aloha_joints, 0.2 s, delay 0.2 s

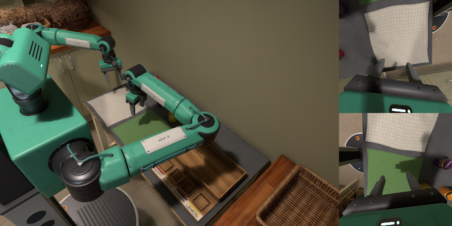R joints 88 15 -84 112 -89 91 -12, 441 49 120, -2 8 -100, 95 31 1, 61. L joints 106 68 -103 122 -80 86 -59, 468 315 125, -2 -8 -100, -93 37 -1, 61. Torso joints 580. Base. Camera 40 -624 863, 48 52 -71, 76 -65 3
[1.849, 1.193, -1.795, 2.133, -1.400, 1.492, -1.022, 0.55, 1.543, 0.267, -1.463, 1.949, -1.554, 1.596, -0.207, 0.55, 0.580, 0.000, 0.000, 0.000]

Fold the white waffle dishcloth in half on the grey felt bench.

[1.794, 1.327, -1.822, 2.171, -1.470, 1.444, -0.852, 0.47, 1.497, 0.067, -1.517, 1.796, -1.648, 1.535, 0.121, 0.47, 0.580, 0.000, 0.000, 0.000]
